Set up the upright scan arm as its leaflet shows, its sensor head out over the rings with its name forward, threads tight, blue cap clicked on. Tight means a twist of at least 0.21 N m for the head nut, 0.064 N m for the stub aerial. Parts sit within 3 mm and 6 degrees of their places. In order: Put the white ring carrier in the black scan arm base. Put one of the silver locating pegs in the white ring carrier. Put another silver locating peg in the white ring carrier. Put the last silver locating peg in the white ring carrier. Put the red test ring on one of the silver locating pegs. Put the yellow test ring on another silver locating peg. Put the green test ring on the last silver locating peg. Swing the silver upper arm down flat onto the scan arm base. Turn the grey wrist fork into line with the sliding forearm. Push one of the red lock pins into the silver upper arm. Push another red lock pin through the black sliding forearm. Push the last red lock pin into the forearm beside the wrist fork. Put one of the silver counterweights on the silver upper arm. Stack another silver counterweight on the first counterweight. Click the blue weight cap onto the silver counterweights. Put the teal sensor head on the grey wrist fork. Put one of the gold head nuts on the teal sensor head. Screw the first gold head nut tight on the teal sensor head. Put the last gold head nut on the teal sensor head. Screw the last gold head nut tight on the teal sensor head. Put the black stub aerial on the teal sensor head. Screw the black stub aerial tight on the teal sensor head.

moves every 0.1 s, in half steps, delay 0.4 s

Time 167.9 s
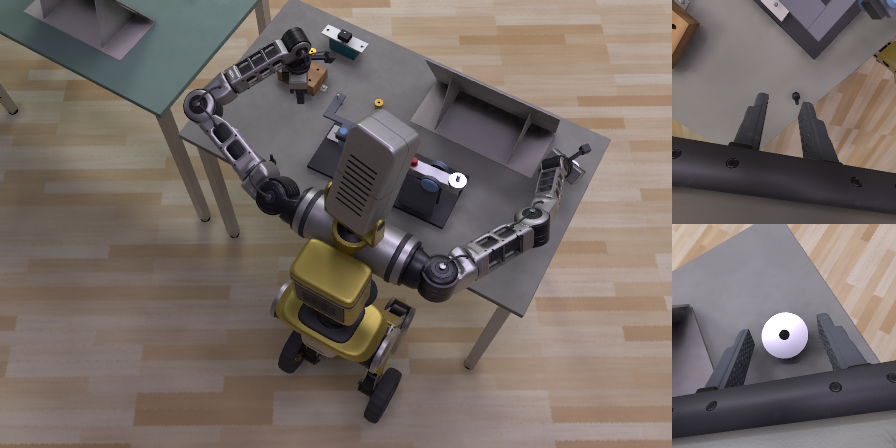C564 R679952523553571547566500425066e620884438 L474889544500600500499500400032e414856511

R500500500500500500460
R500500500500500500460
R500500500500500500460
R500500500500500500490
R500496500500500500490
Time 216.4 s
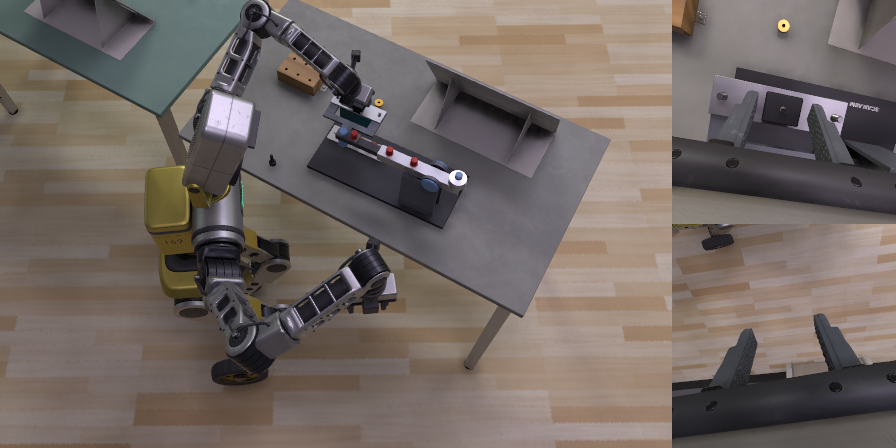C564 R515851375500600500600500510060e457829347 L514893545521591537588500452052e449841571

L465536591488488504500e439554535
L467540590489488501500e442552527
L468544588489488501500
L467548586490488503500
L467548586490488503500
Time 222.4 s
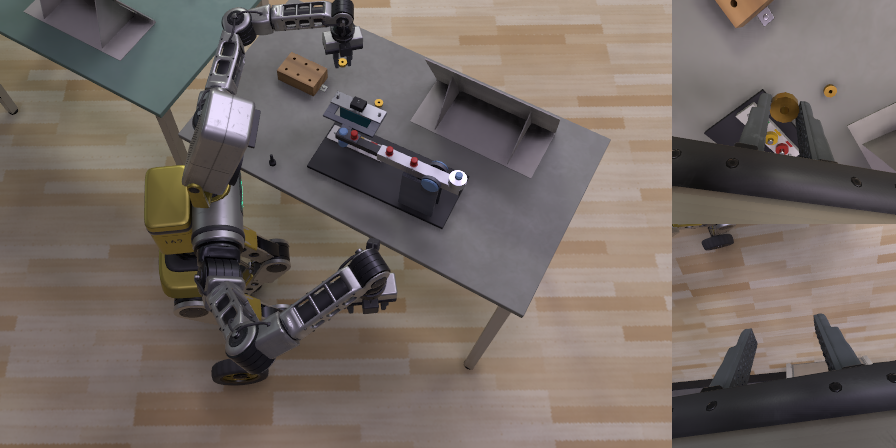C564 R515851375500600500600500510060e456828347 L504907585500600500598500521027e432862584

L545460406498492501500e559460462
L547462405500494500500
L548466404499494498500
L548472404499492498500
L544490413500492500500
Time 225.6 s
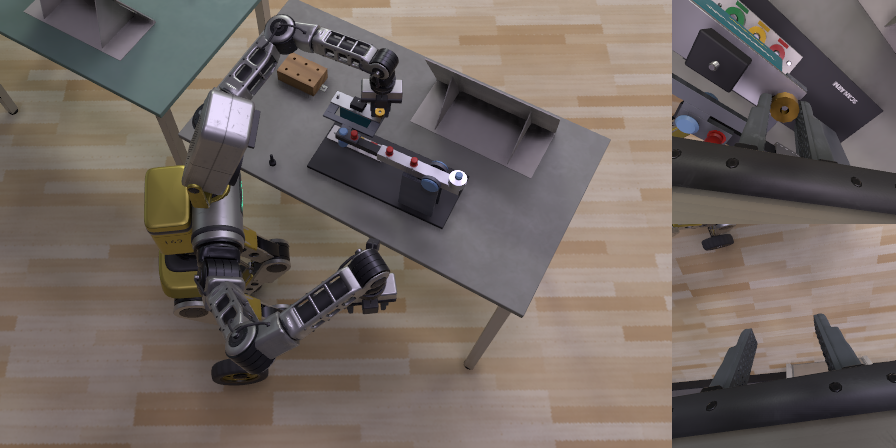C564 R515851375500600500600500510060e457829347 L529899535500600500599500485027e464850565

L502502499499610498500e501506502
L504502498499610498500
L504502498499612498500
L504502498499612498500
L503502496498610501500e500502500
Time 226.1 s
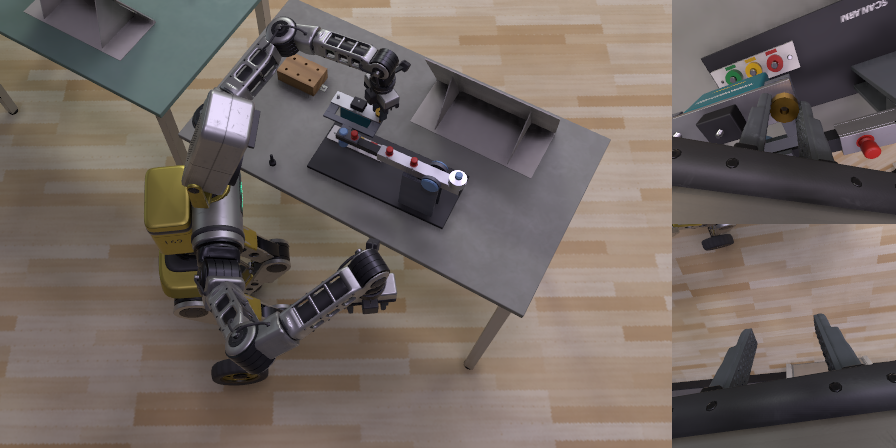C564 R515851375500600500600500510060e457829347 L529899536499600500539500408026e464853566

L503502496498610501500
L503502496499612498500
L500502496497612499500
L500502496498610501500
L500502496498610501500
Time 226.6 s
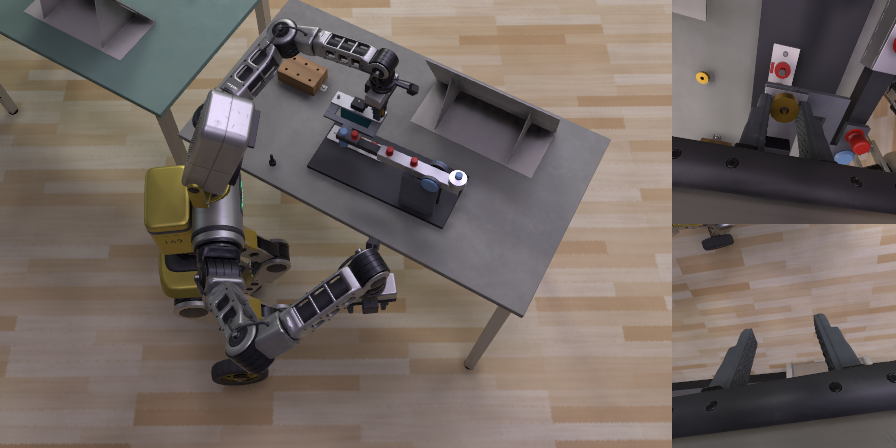C564 R515851375500600500600500510060e457829347 L529899536500600500442500419026e465854566

L500502496498612501500e500502500
L499502494498612501500
L497502495500612500500
L497502495500612500500
L496502496498612501500
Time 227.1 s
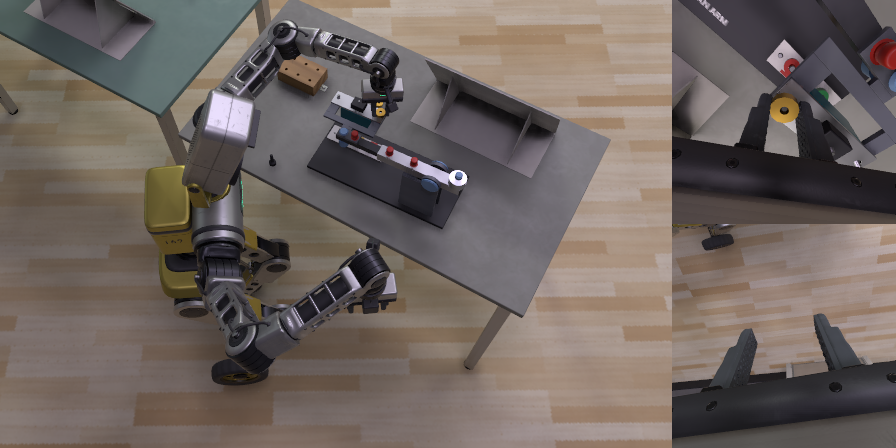C564 R515851375500600500600500510060e457829347 L530899536500600500400500507026e465856567

L496502496499612503500
L496502497499610503500e500502500
L496502497498604501500
L496502497500566500500
hold
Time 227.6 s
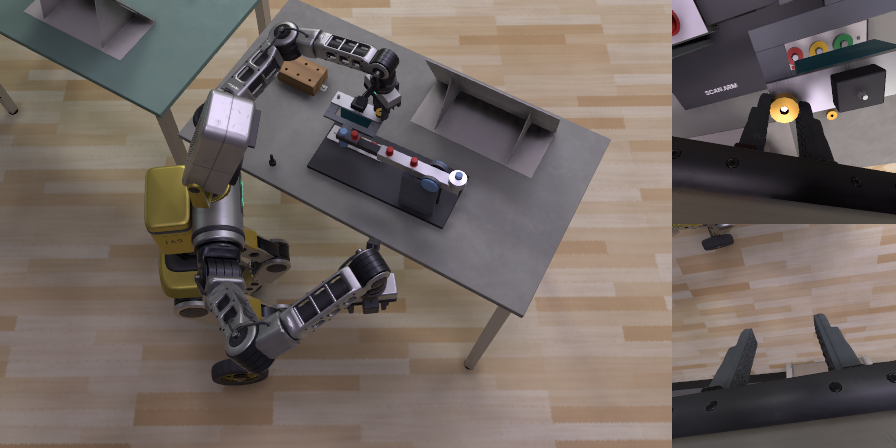C564 R515851375500600500600500510060e456829347 L530899536501600500455500589026e465858567

L496502497499504503500
hold
hold
L497502499500500500515
L497502499500500500511
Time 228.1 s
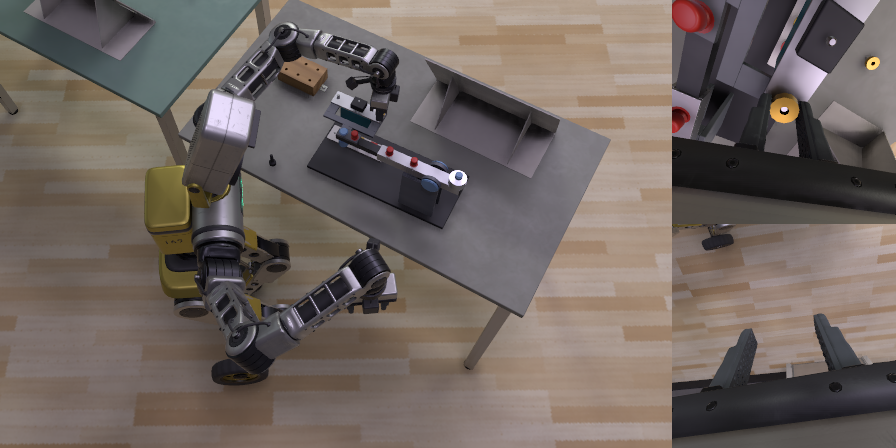C564 R515851375500600500600500510060e456828347 L530899536501600500523500597026e466858567

hold
hold
L500500500499490503500
L500500500501454502500
L499500498500414500500
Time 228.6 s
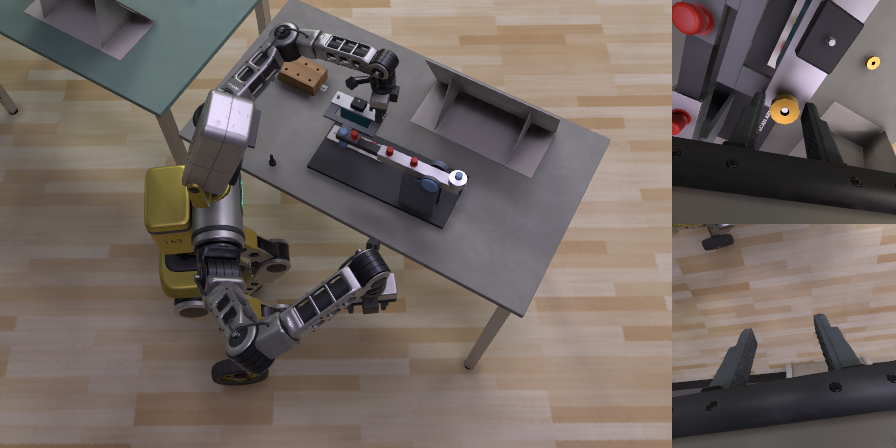C564 R515851375500600500600500510060e456829347 L529900536501600500523500597037e466858567

L500500500500394500500
L500500500500390500500e496490500
L500500500500388500500
L500498500500388500500
L500500500500390500500
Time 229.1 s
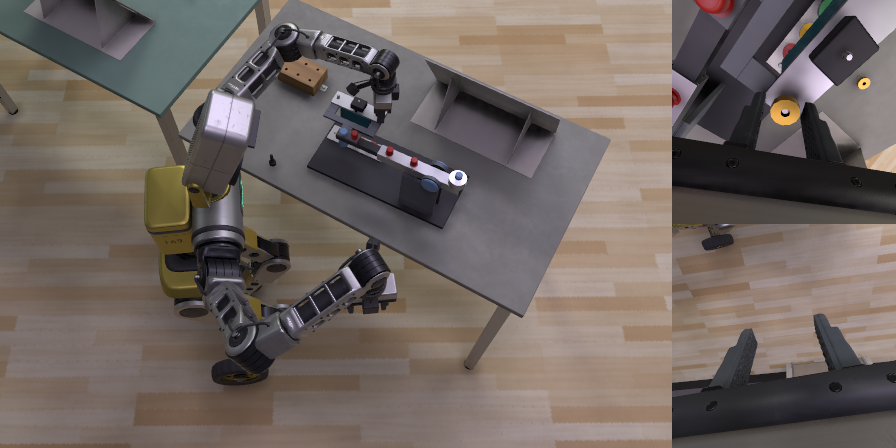C564 R515851375500600500600500510060e456828347 L529900535500600500491500600037e466858567

L500500500500390500500
L500500500500390500500
L500500500500390500500e497490499
L500500500500388500500
L500500500500388500500
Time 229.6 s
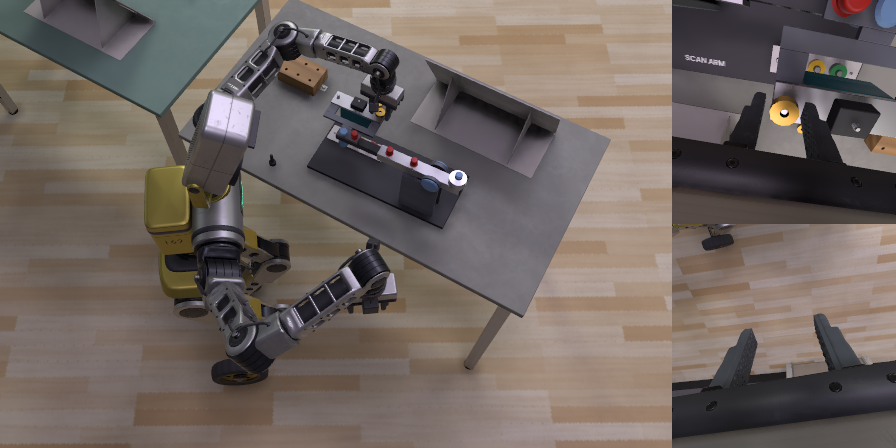C564 R515851375500600500600500510060e456829347 L529900535500600500410500544037e465857566

L500500500500390500500
L500500500500390500500
L500500500500390500500e497488499
L500500500500390500500
L500500500500390500500
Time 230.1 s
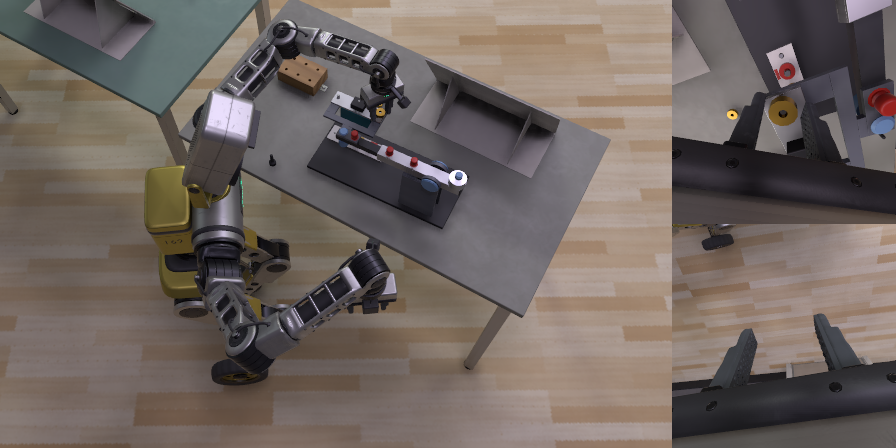C564 R515851375500600500600500510060e457829347 L529900535500600500416500446037e465855566

L500500500500388500500
L500500500500388500500
L500500500500390500500
L500500500501390502500e498488496
L500500500501390502500
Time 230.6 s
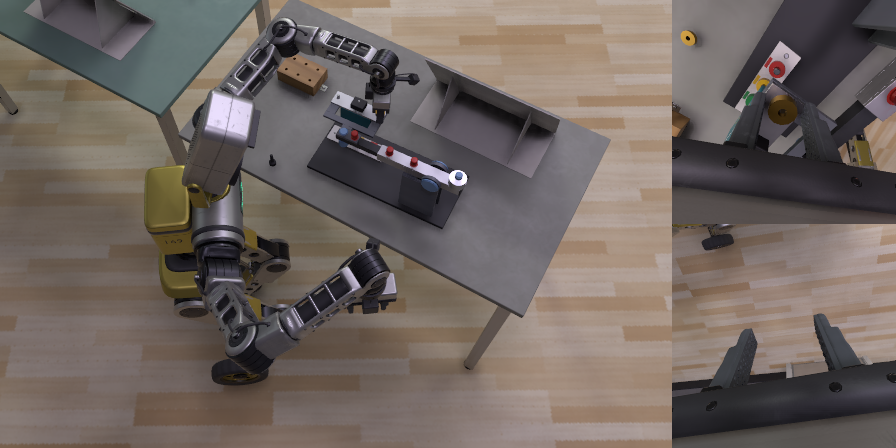C564 R515851375500600500600500510060e456829347 L529900535500600500502500400037e465853566

L500500500500390500500
L500500500500390500500
L500500500500388500500
L500500500500388500500e498486496
L500500500500390500500
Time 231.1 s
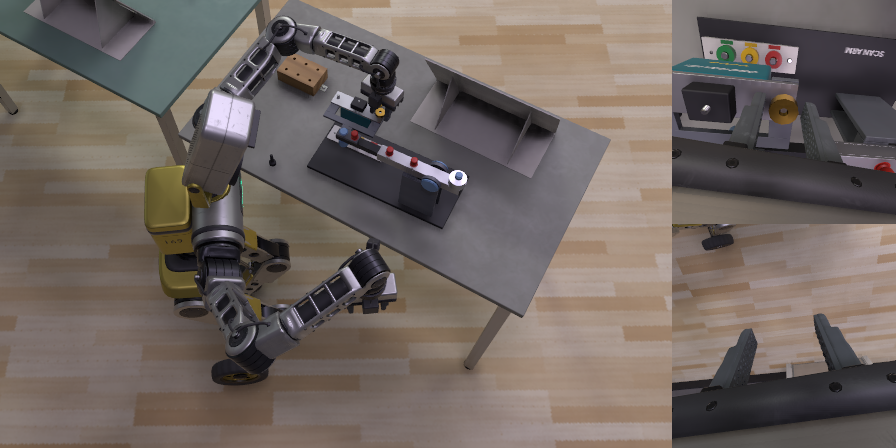C564 R515851375500600500600500510060e456829347 L529900536500600500587500450037e464851566

L500498500500398500500
L500500500500436500500
L500500500500476500500
hold
hold
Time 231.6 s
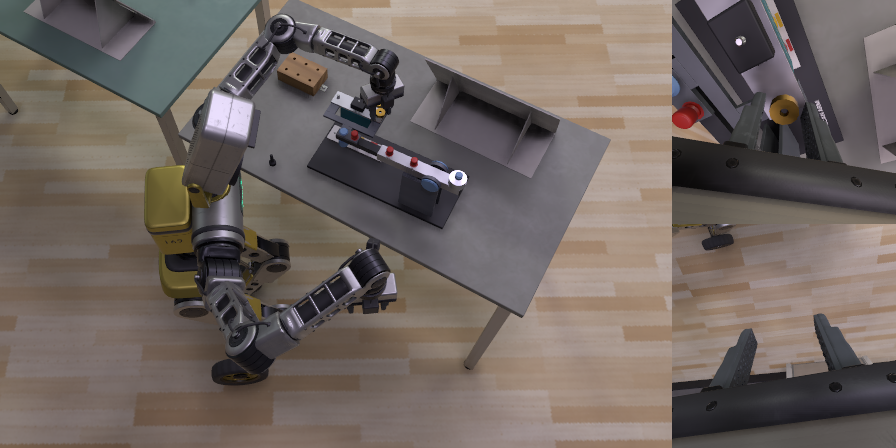C564 R515851375500600500600500510060e456828347 L529900536500600500588500548037e464849565

L500500500500500500463
hold
hold
hold
L499500498500508500500
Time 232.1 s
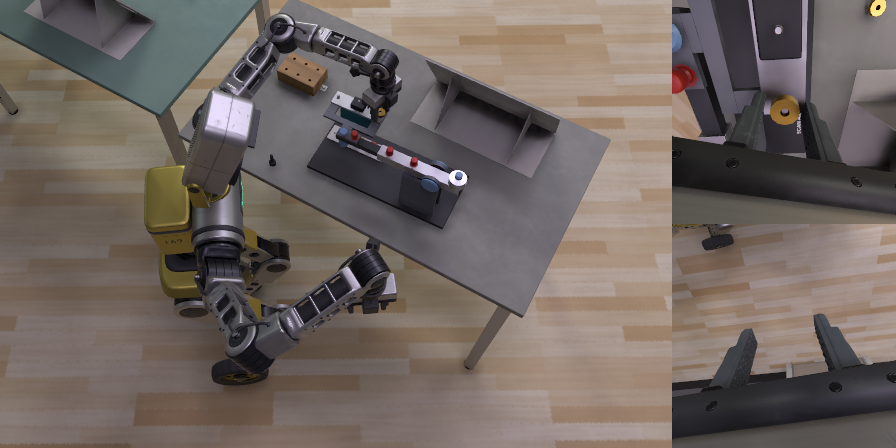C564 R515851375500600500600500510060e456828347 L529900536500600500570500571037e464848565

L499500498500546500500
L499500498498586501500
L499500498500608500500
L499500498500612500500
L499500498500610500500e500502500
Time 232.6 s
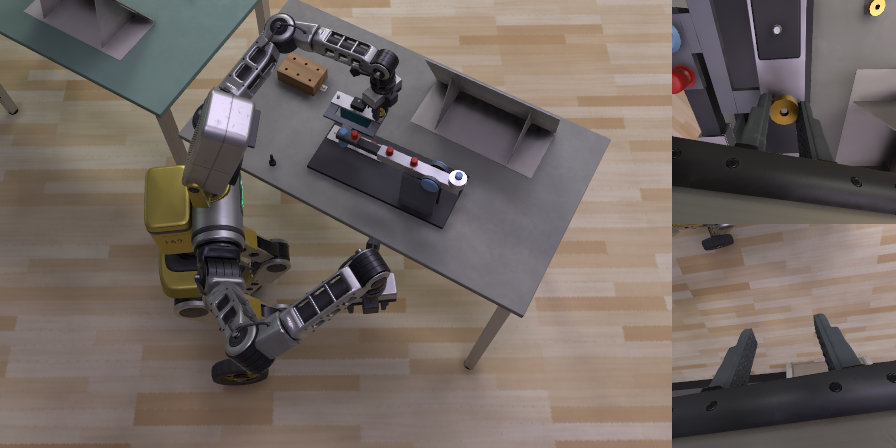C564 R515851375500600500600500510060e456828347 L529900536500600500572500570026e464848565

L499500498500610500500
L500500500500612500500
L500500500500612500500
L502500499500610500500
L501500497500610500500
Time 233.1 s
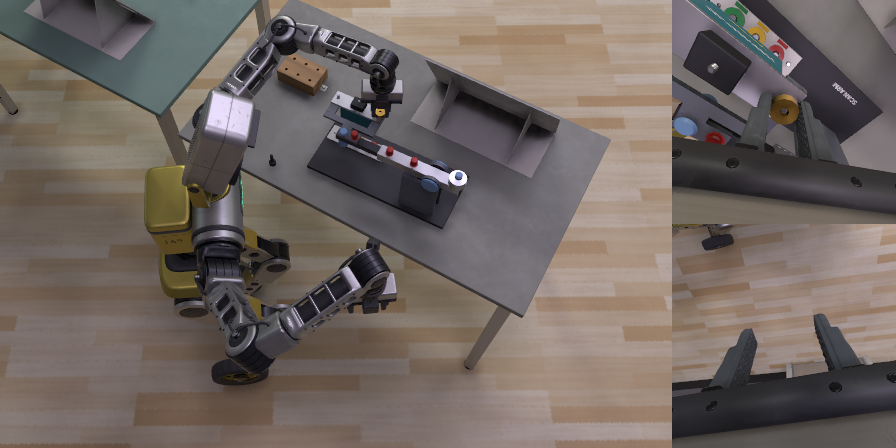C564 R515851375500600500600500510060e456829347 L529900536500600500599500486026e464851566

L501500497500610500500
L501500497500612500500e500502500
L501500497500612500500
L501500497500610500500
L501500497498610501500
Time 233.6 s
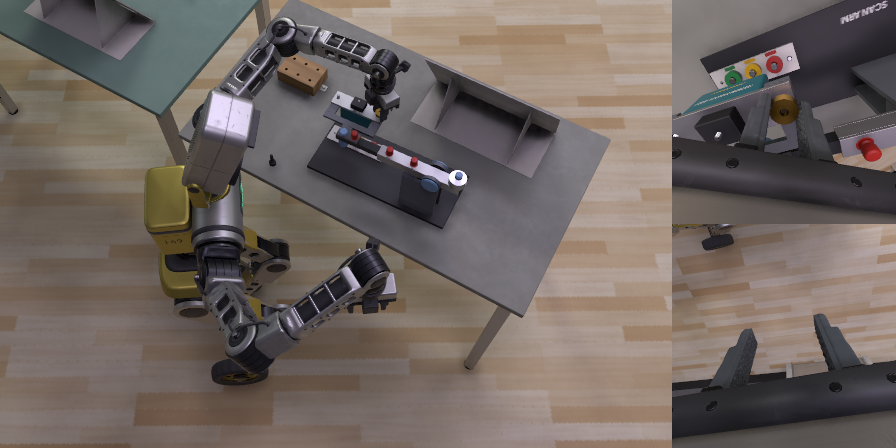C564 R515851375500600500600500510060e457829347 L529900536500600500539500408026e464853566

L501500497498612501500
L501500497500612500500
L501500497500610500500e500500500
L501500497498610501500
L500500496498612501500
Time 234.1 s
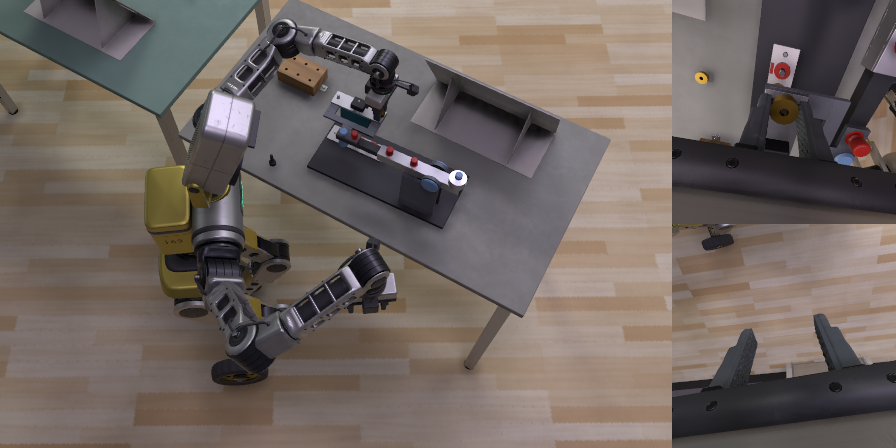C564 R515851375500600500600500510060e457829347 L529900536500600500442500418026e465855566

L500500496498612501500
L498500496498610501500
L498500496498610501500
L498500496498612501500e500500500
L498500496498612501500
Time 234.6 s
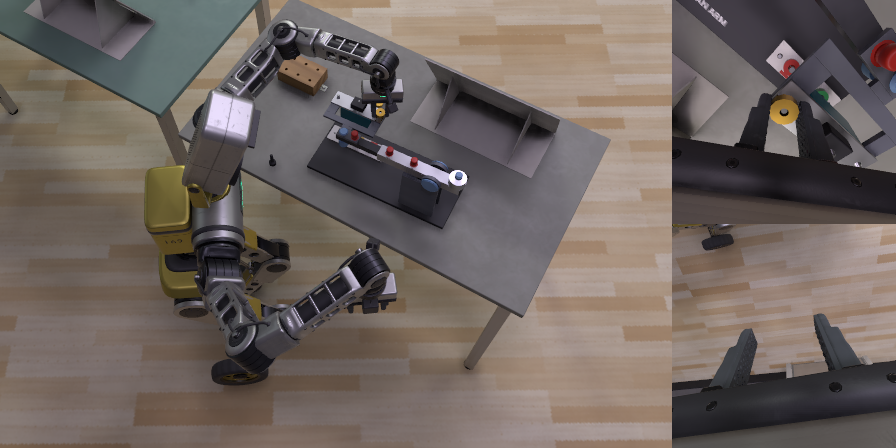C564 R515851375500600500600500510060e457829347 L529900536500600500400500507026e465856566

L498500496500610500500
L498500496500610500500
L498500496498604501500
L499500498498566501500
L499500498500526500500
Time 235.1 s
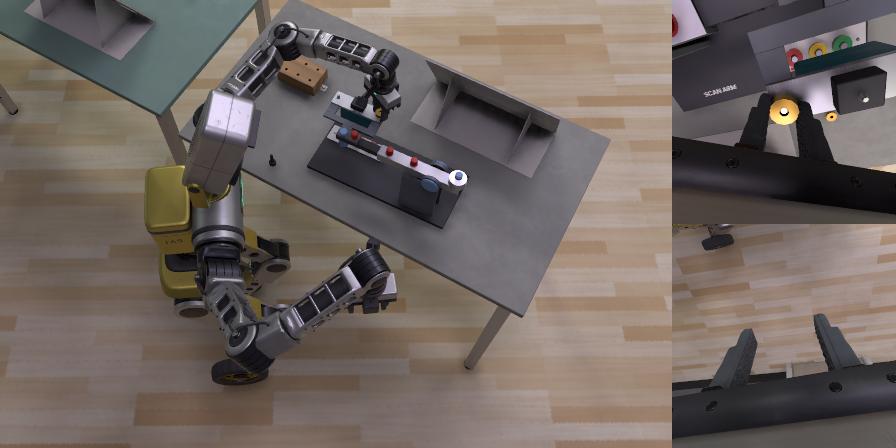C564 R515851375500600500600500510060e456829347 L530900536500600500454500589026e465857567

hold
hold
L499500498500498500515
L499500498500498500511
hold
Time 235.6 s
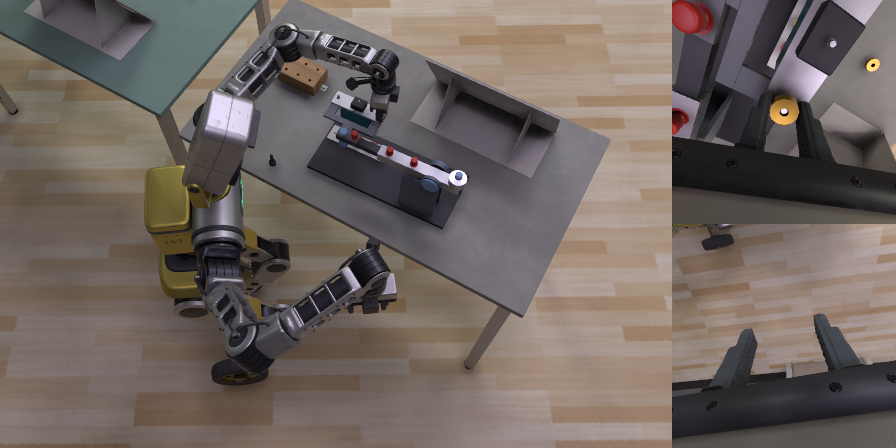C564 R515851375500600500600500510060e456829347 L530900536500600500523500597026e466859567

hold
L500500500500492500500
L500500500500454500500
L500500500500414500500e497490499
L500500500500394500500
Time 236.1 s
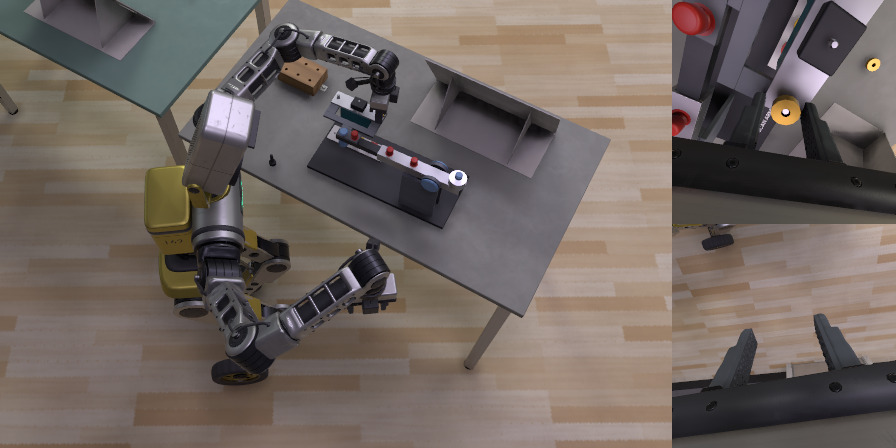C564 R515851375500600500600500510060e456829347 L529900535500600500523500597037e466859567

L500500500498390501500
L498500501498390501500
L498500501500390500500
L500500500500390500500
L500500500500388500500e499488498
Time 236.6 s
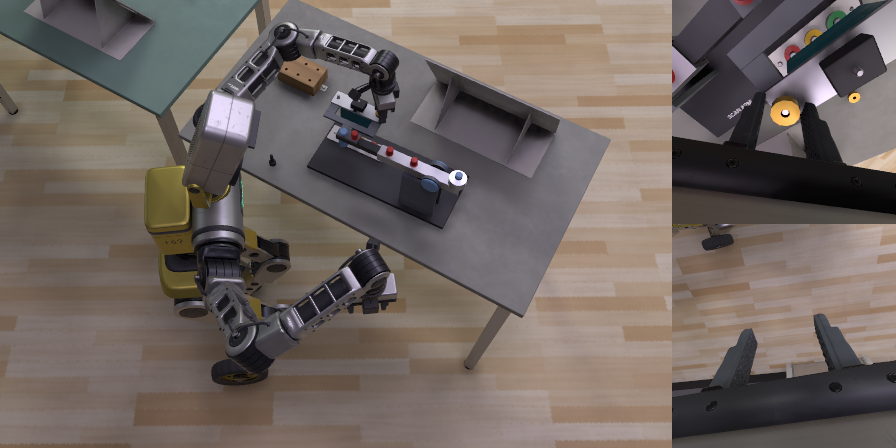C564 R515851375500600500600500510060e457829347 L529900535500600500470500596037e465858567

L500500500500388500500
L500500500500390500500
L500502500500390500500
L500500500500390500500
L500500500500390500500
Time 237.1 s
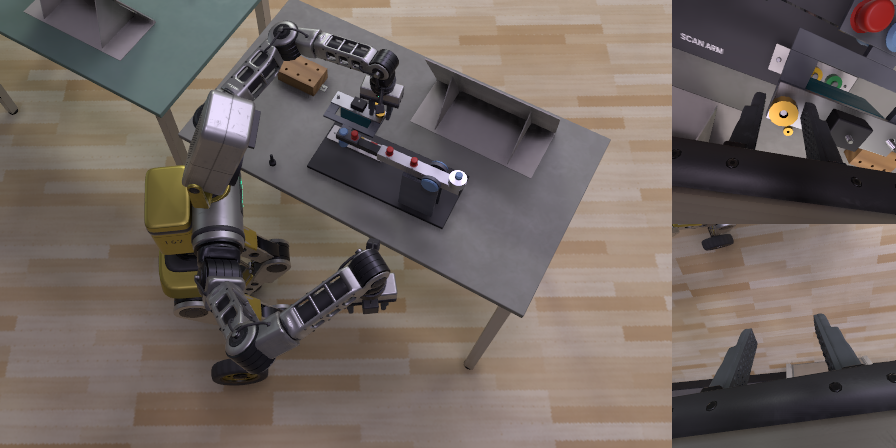C564 R515851375500600500600500510060e457829347 L529900536500600500403500524037e465857567

L500500500500390500500e499490498
L500500500500388500500
L500498500500388500500
L500500500500390500500
L500500500500390500500
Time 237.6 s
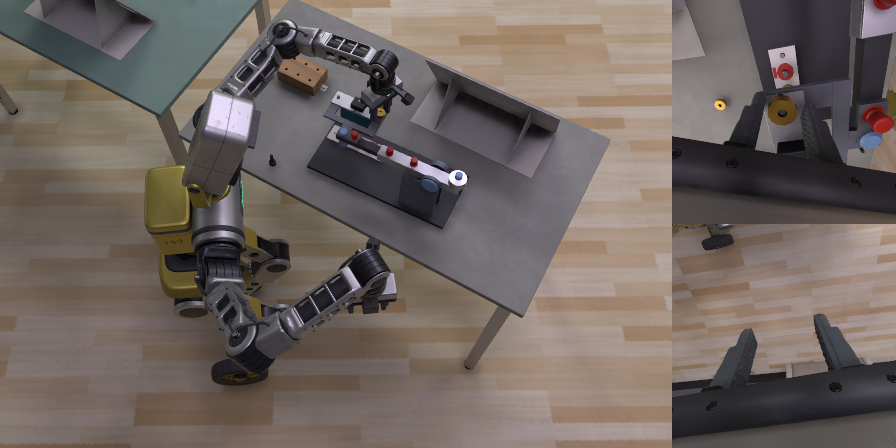C564 R515851375500600500600500510060e457829347 L529900535500600500428500430037e465855567

L500500500500390500500e499490498
L500500500500390500500
L500500500500390500500
L500500500498388501500
L500500500500388500500e498488496
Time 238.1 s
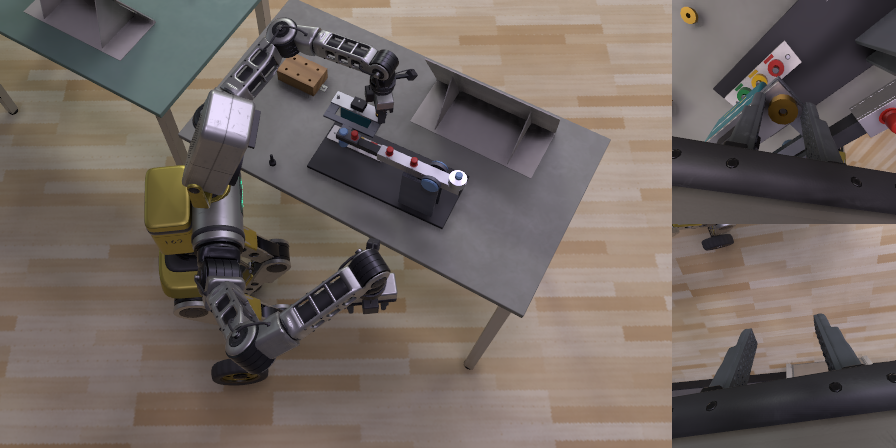C564 R515851375500600500600500510060e456829347 L529900535500600500523500403037e464854566

L500500500500390500500
L500500500500390500500
L500500500500390500500
L500500500500390500500
L500500500500396500500e500486496
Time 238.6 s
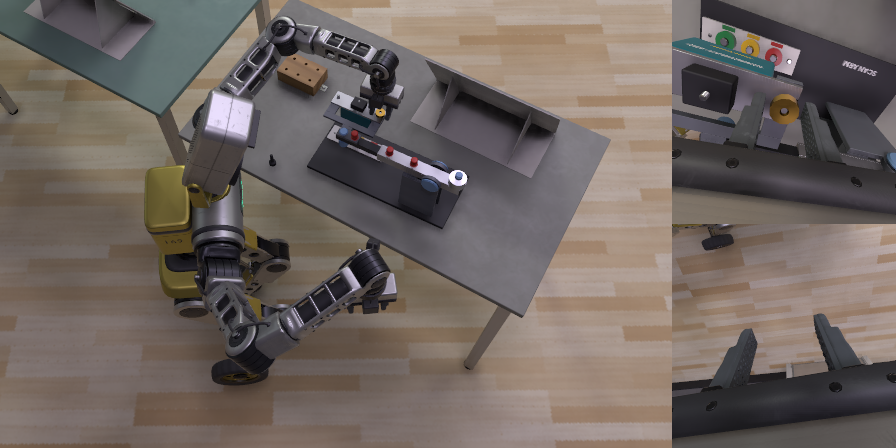C564 R515851375500600500600500510060e457829347 L529900536500600500595500469037e464851566

L500500500500434500500
hold
L500500500
L500500500498500501500
hold
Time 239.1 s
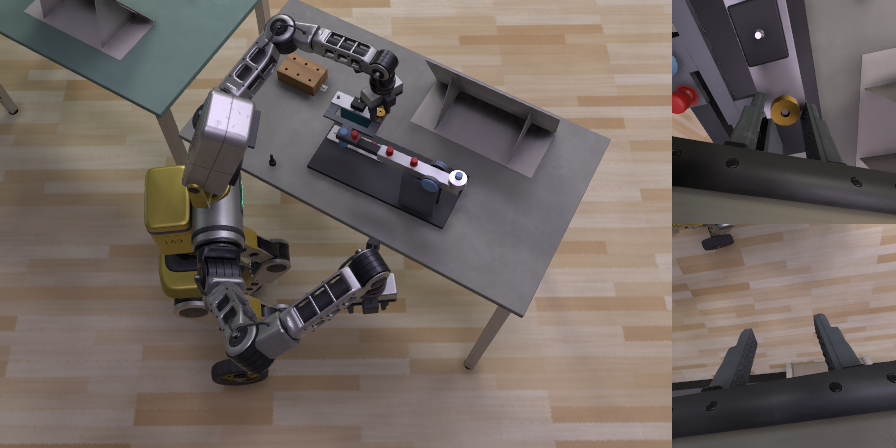C564 R515851375500600500600500510060e457829347 L529900536500600500577500563037e463849565

hold
L500500500500500500463
hold
hold
L499500498
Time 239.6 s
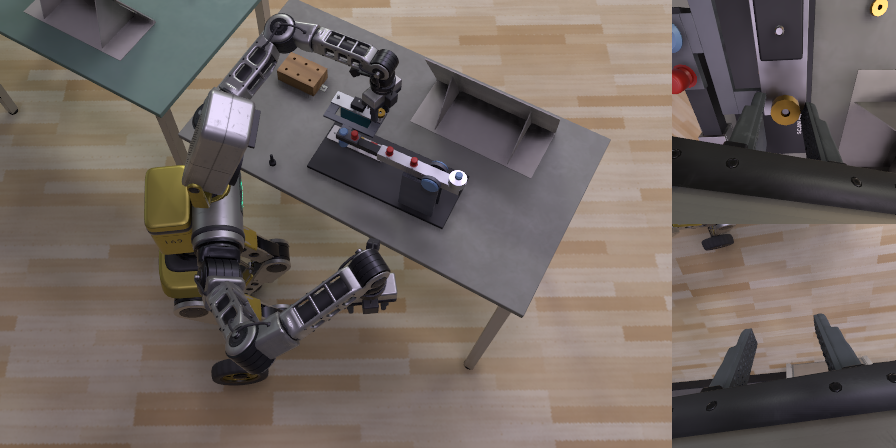C564 R515851375500600500600500510060e456829347 L529900535500600499570501571037e463848565

L499500498500508500500
L499500498500546500500
L499500498500588500500
L499500498500608500500
L499500498500612500500
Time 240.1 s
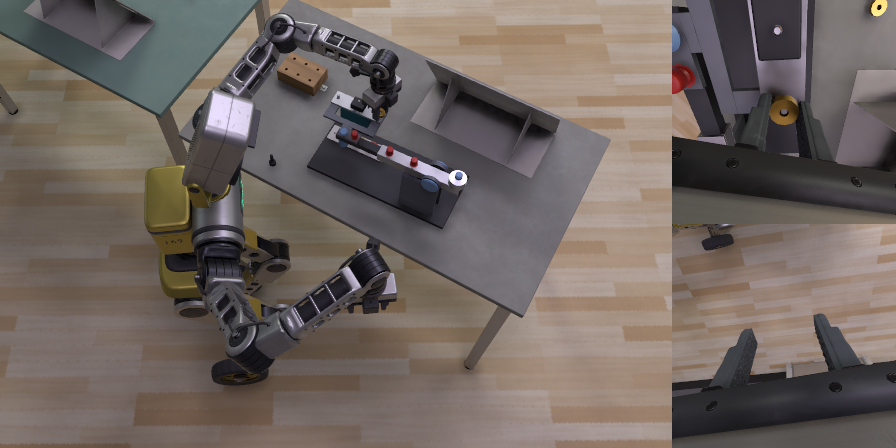C564 R515851375500600500600500510060e457829347 L529900536500600499570500571026e463848565

L499500498500610500500
L499500498500610500500e500502500
L499500498500612500500
L499500498500612500500
L499500498499612498500
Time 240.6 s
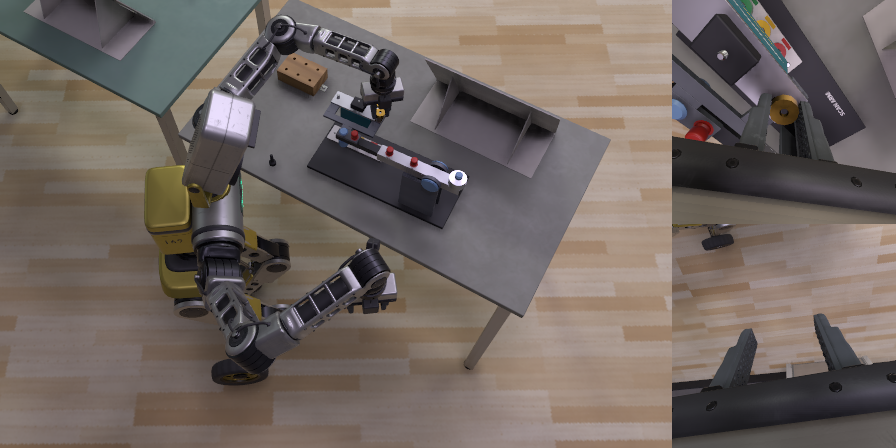C564 R515851375500600500600500510060e456829347 L529900536500600499600500506026e464851566

L501500497499610498500
L501500497500610500500
L501500497500612500500
L501500497499612498500e497504504
L501500497499610498500
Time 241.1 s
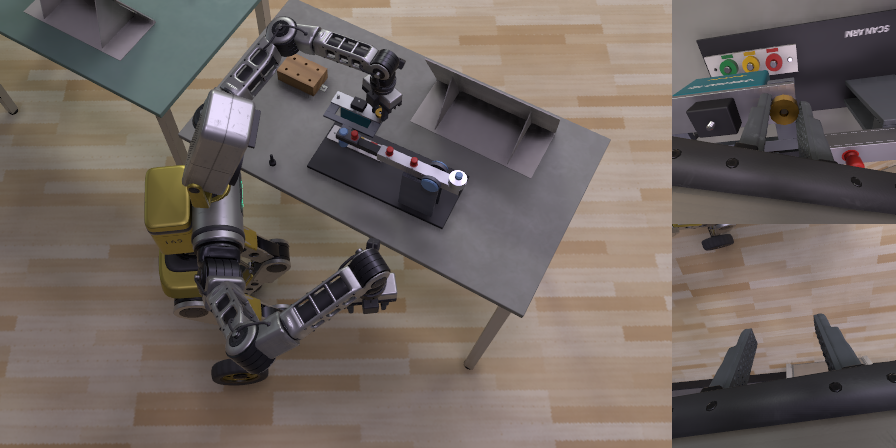C564 R515851375500600500600500510060e457829347 L529900536500600500557500418026e464853566

L501500497498610501500
L501500497498612501500
L501500497500612500500
L501500497498610501500e500502500
L501500497498610501500
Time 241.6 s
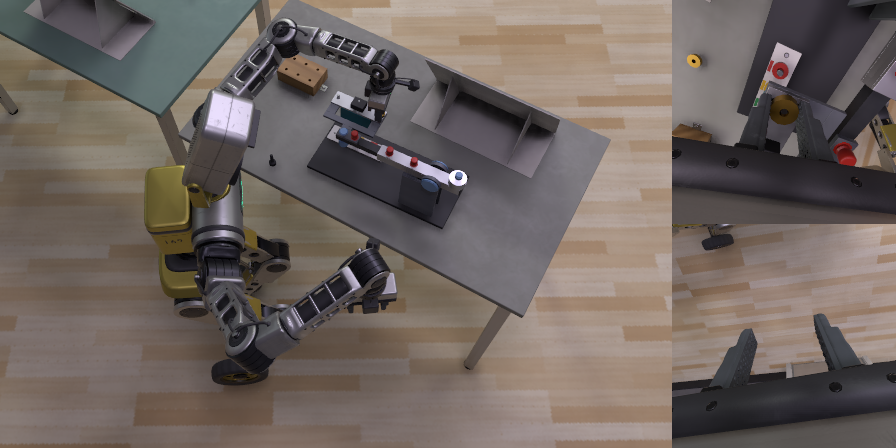C564 R515851375500600500600500510060e456828347 L529900536500600500460500408026e465854566

L501500497497612499500
L498500496498612501500
L498500496500610500500
L498500496500610500500
L498500496500612500500e500500500
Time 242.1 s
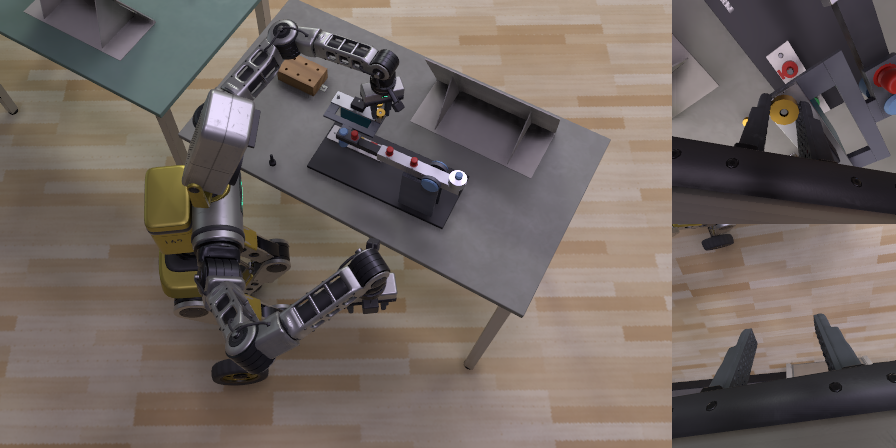C564 R515851375500600500600500510060e456828347 L529900536500600500401500487026e465856566

L498500496498612501500
L498500496498612501500
L499500498500610500500
L499500498500604500500
L499500498500566500500
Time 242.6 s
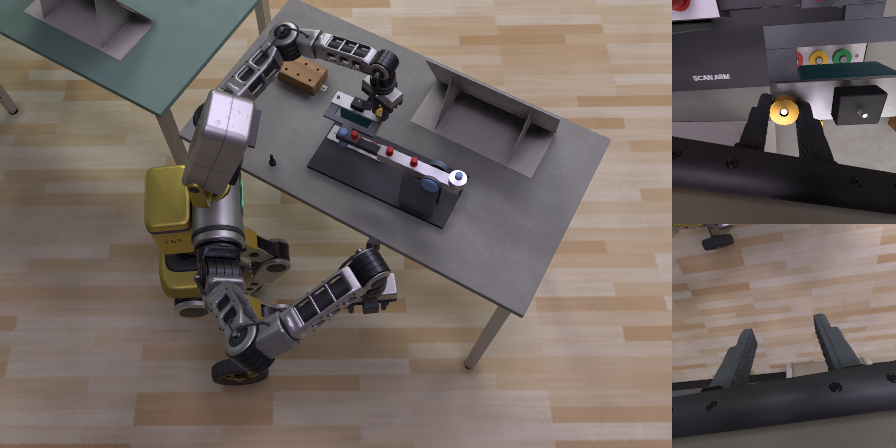C564 R515851375500600500600500510060e456828347 L529900536500600500437500578026e465858567

L499500498500524500500
hold
hold
L499500498500500500514
L499500498500500500511
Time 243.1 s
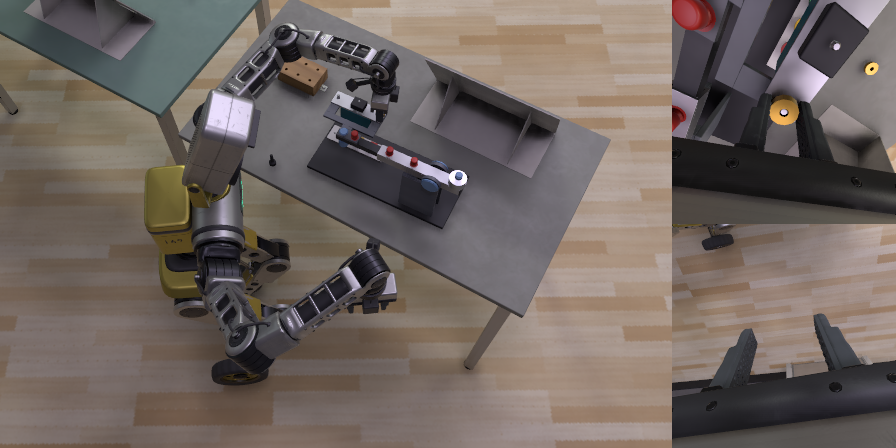C564 R515851375500600500600500510060e456828346 L530900536500600500521500598026e466859567

hold
hold
L500500500500476500500
L500500500500436500500e497490499
L500500500500406500500
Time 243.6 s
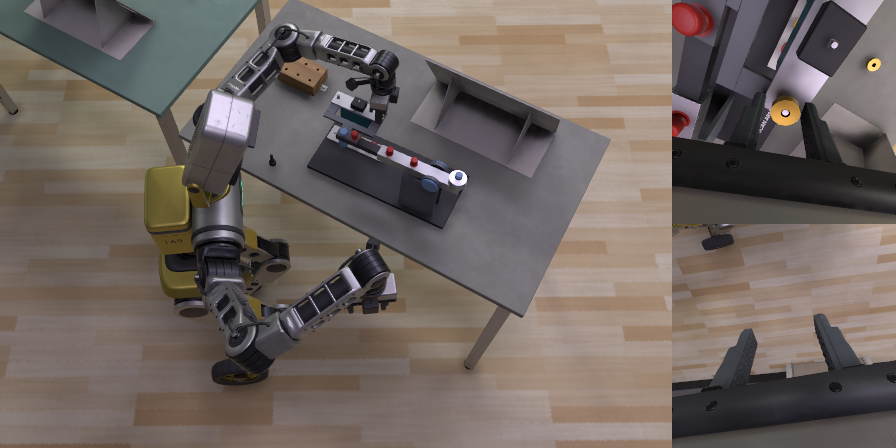C564 R515851375500600500600500510060e456828346 L529900535500600500523500597037e466859567

L500500500500396500500
L500500500500396500500
L500500500500396500500
L500500500500396500500
L500500500500396500500
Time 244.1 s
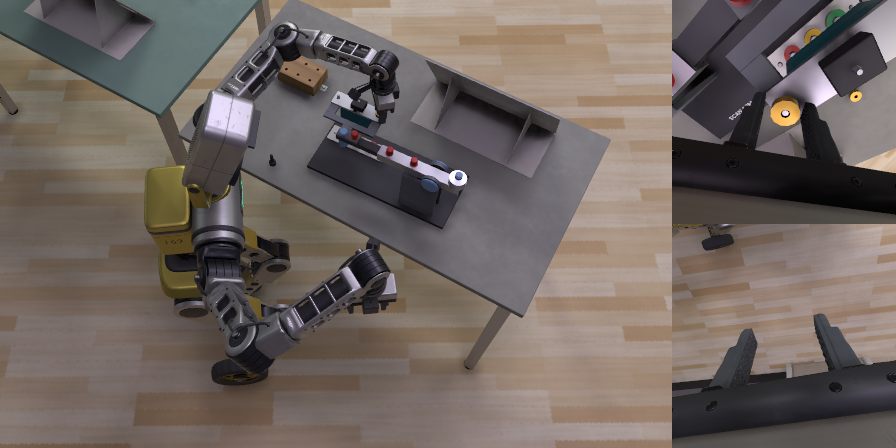C564 R515851375500600500600500510060e457829347 L529900535500600500473500596037e466858567

L500500500500394500500e496490500
L500500500500394500500
L500500500500396500500
L500500500500396500500
L500500500500396500500
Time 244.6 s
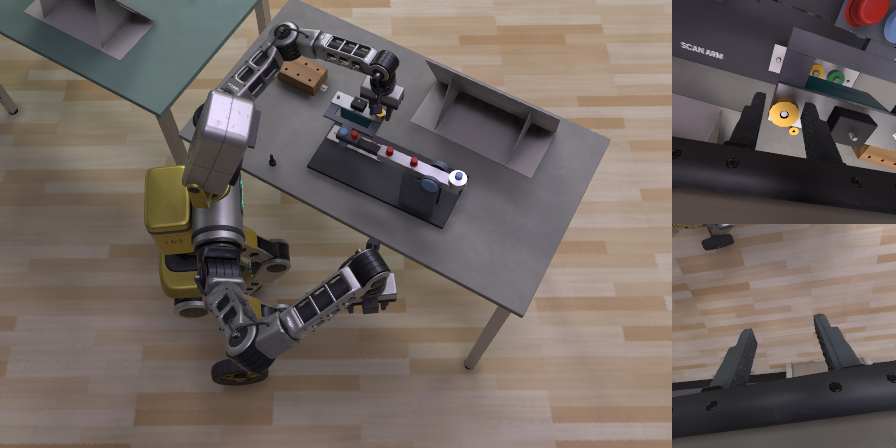C564 R515851375500600500600500510060e457829347 L529901535500600500406500533037e466857567

L500500500500396500500
L500500500500396500500e497488499
L500500500500396500500
L500500500500396500500
L500500500500396500500
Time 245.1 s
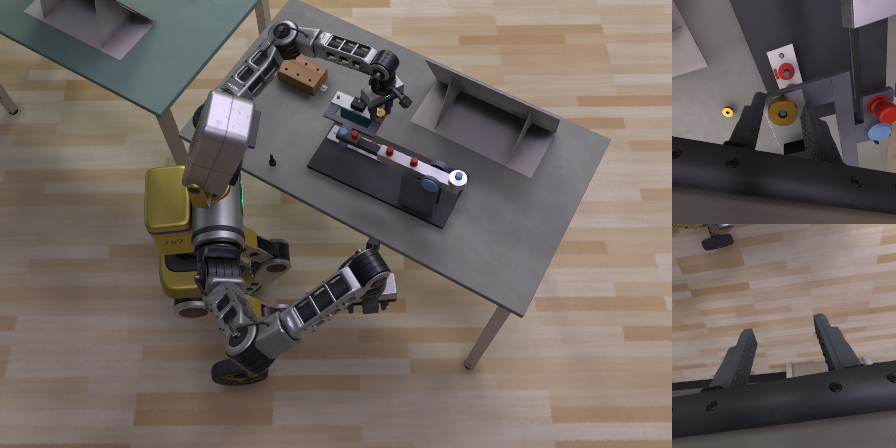C564 R515851375500600500600500510060e457829347 L529900535500600500419500441037e465856566

L500500500500396500500
L498500501500396500500
L498500501500418500500
L500500500500460500500
hold
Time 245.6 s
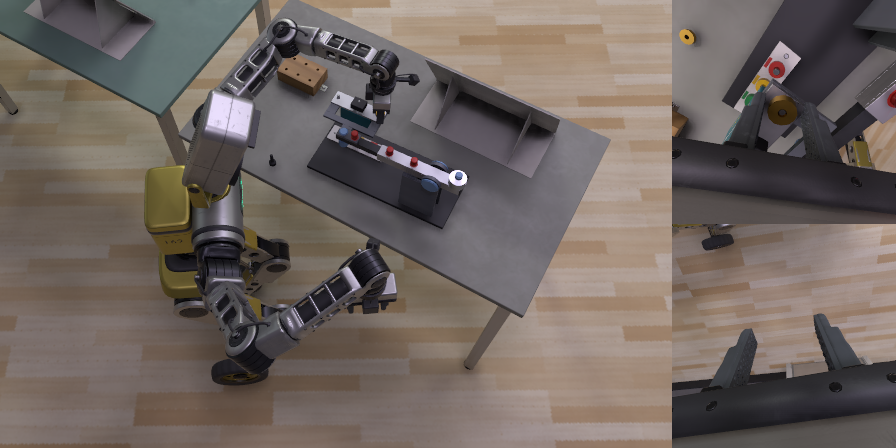C564 R515851375500600500600500510060e456829347 L529900535500600499503499400037e465854566

hold
L500500500500500500500
hold
hold
L500500500500500500463
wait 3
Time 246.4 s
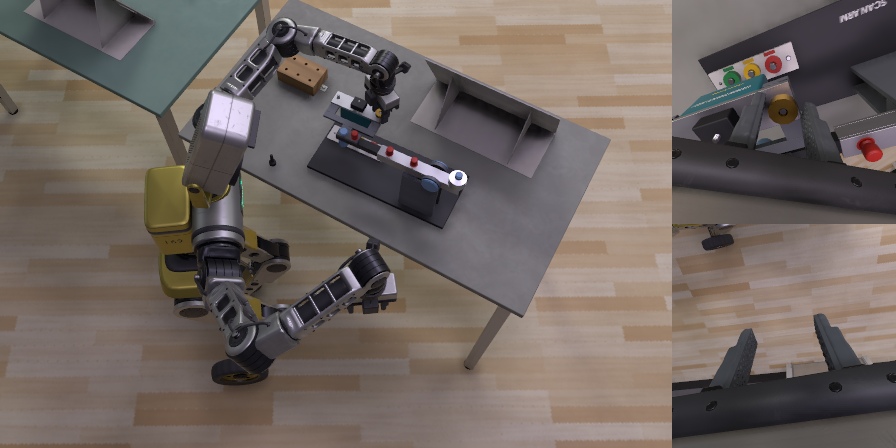C564 R515851375500600500600500510060e456829347 L529901535500600499548499412037e464854566

L500500500500524500500
L500500500500564500500e502500499
L500500500500592500500
L502500499500602500500
L502500499500604500500
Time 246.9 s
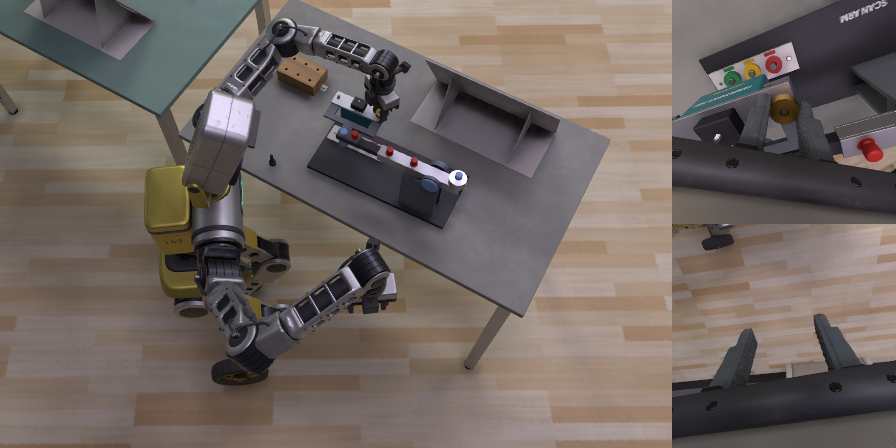C564 R515851375500600500600500510060e456829347 L529901535500600500546500411027e464854566

L501500497500604500500e500502500
L501500497499604498500
L501500497499604498500
L501500497500606500500
L500500496500606500500
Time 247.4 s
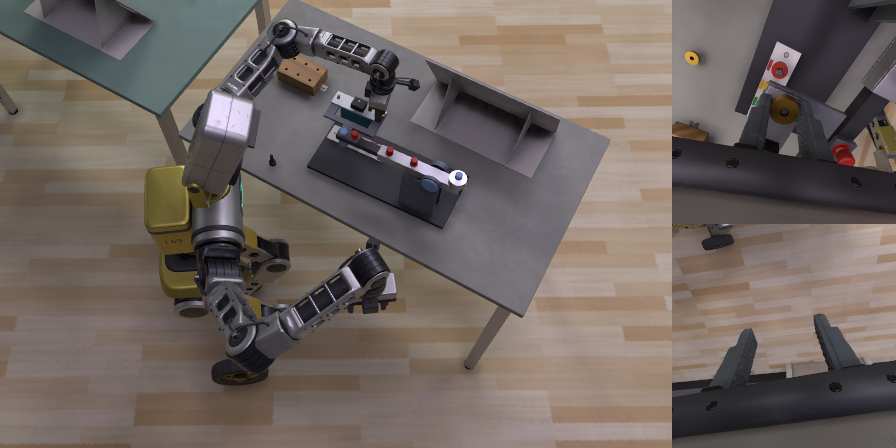C564 R515851375500600500600500510060e456829347 L529901536499600500463500407027e465855566

L500498496500604500500
L500498496498604501500e500502500
L500498496498604501500
L498498496500604500500
L499498498500606500500
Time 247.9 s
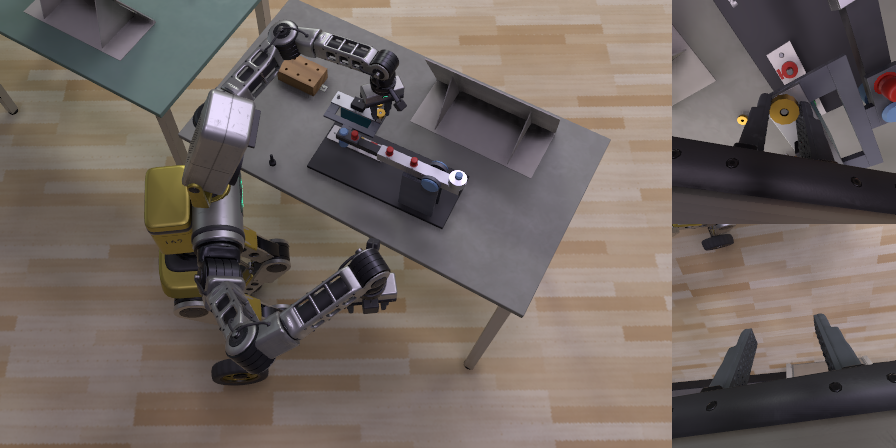C564 R515851375500600500600500510060e457829347 L529901536500600500403500478027e465856567

L499498498500606500500
L500498500500606500500e500500500
L500500500500606500500
L500500500500588500500
L499500498500556500500
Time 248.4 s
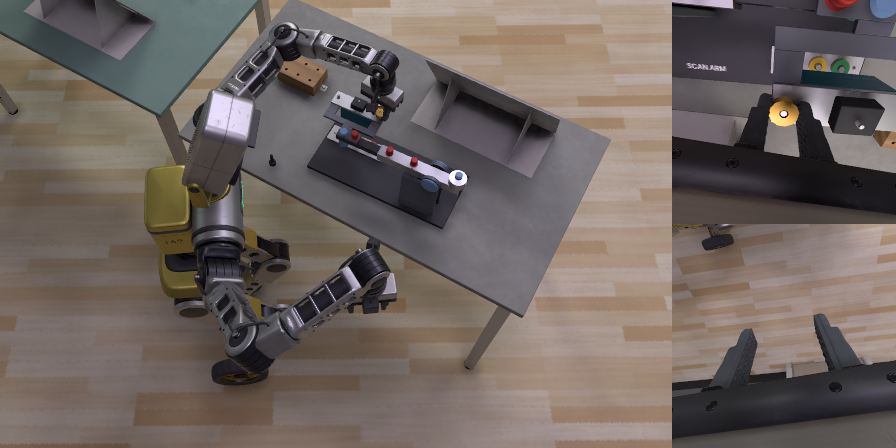C564 R515851375500600500600500510060e456828347 L529901535500600500426500567027e466858567

L502500499500528500500
hold
hold
hold
L501500497500514500500
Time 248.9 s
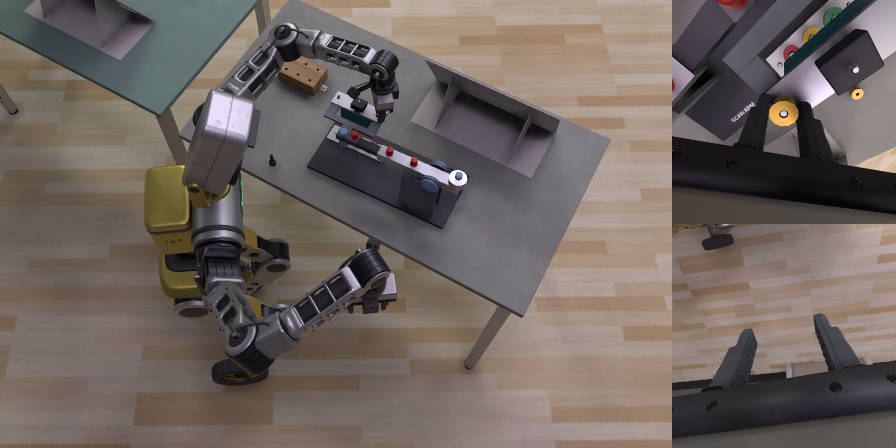C564 R515851375500600500600500510060e456828347 L529900536500600500489500599027e466859567

L501500497500526500500
L501500497500528500500
L499500498500524500500
L499500498498516501500
hold
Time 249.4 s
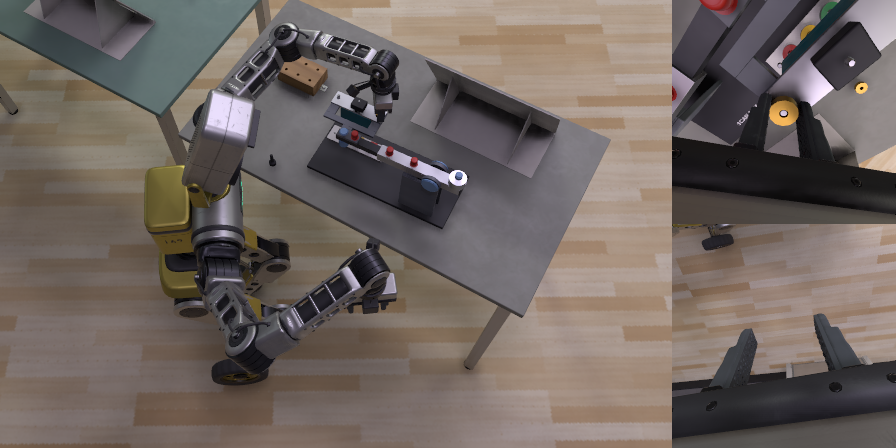C564 R515851375500600500600500510060e456828347 L529900536500600500498500600027e466859567

hold
L501500497499500498518
hold
hold
hold
